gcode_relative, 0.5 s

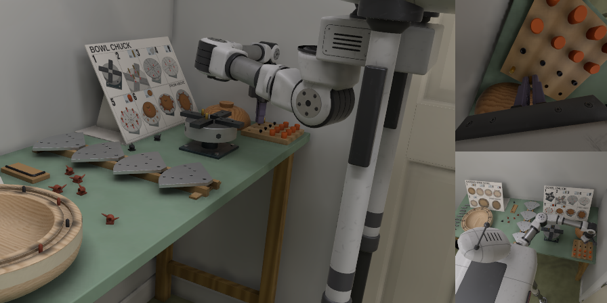R 576 -491 36, 1 1 -100, -71 71 0, 7. Base. Camera -36 1031 468, 41 -86 -32, -89 -45 8

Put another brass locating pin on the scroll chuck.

G91 G1 X2.8 Y23.3 Z84.3 A0.0 B0.0 C0.0 S0.0
